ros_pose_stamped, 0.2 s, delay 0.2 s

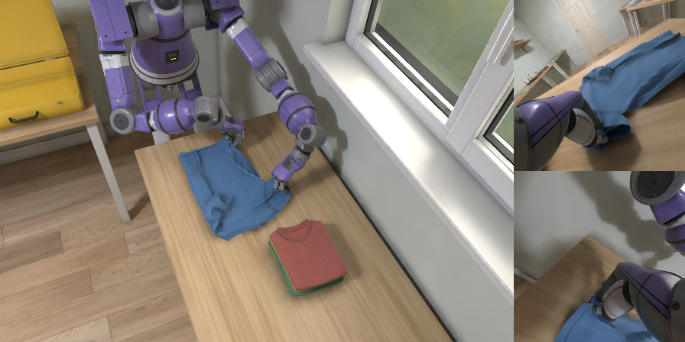R 366 117 840, 0 -1 -100, 6 100 -1, 0, tips 14 40 123, 22 52 126, 2 50 125, -13 47 121. L 625 197 833, 0 -1 -100, -28 96 -1, 0, tips 15 -38 125, 21 -51 126, 5 -50 125, -12 -47 122. Base. Camera 1406 -272 2013, -57 27 -77, 39 92 3
right_pose: {position: {x: 0.3664, y: 0.1174, z: 0.8395}, orientation: {x: 0.029, y: 1.000, z: -0.005, w: 0.001}}
right_gripper: {position: 0.0000}
right_thumb: {thumb_x: 0.0139, thumb_y: 0.0401, thumb_z: 0.1234}
right_index: {index_x: 0.0216, index_y: 0.0521, index_z: 0.1262}
right_middle: {middle_x: 0.0016, middle_y: 0.0500, middle_z: 0.1249}
right_ring: {ring_x: -0.0126, ring_y: 0.0473, ring_z: 0.1215}
left_pose: {position: {x: 0.6247, y: 0.1972, z: 0.8331}, orientation: {x: 0.140, y: -0.990, z: 0.003, w: 0.000}}
left_gripper: {position: 0.0000}
left_thumb: {thumb_x: 0.0153, thumb_y: -0.0378, thumb_z: 0.1254}
left_index: {index_x: 0.0213, index_y: -0.0507, index_z: 0.1258}
left_middle: {middle_x: 0.0049, middle_y: -0.0495, middle_z: 0.1252}
left_ring: {ring_x: -0.0120, ring_y: -0.0466, ring_z: 0.1215}
base: {forward: 0.0000, left: 0.0000, turn_left: 0.000}

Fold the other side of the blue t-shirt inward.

right_pose: {position: {x: 0.3655, y: 0.1139, z: 0.8432}, orientation: {x: 0.029, y: 1.000, z: -0.005, w: 0.001}}
right_thumb: {thumb_x: 0.0201, thumb_y: 0.0748, thumb_z: 0.1046}
right_index: {index_x: 0.0178, index_y: 0.0260, index_z: 0.1131}
right_middle: {middle_x: 0.0046, middle_y: 0.0389, middle_z: 0.1187}
right_ring: {ring_x: -0.0126, ring_y: 0.0479, ring_z: 0.1214}
left_pose: {position: {x: 0.6252, y: 0.1839, z: 0.8643}, orientation: {x: 0.153, y: -0.988, z: -0.006, w: 0.004}}
left_thumb: {thumb_x: 0.0204, thumb_y: -0.0785, thumb_z: 0.1032}
left_index: {index_x: 0.0183, index_y: -0.0263, index_z: 0.1134}
left_middle: {middle_x: 0.0050, middle_y: -0.0391, middle_z: 0.1186}
left_ring: {ring_x: -0.0120, ring_y: -0.0473, ring_z: 0.1215}
base: {forward: -0.0001, left: 0.0000, turn_left: 0.000}
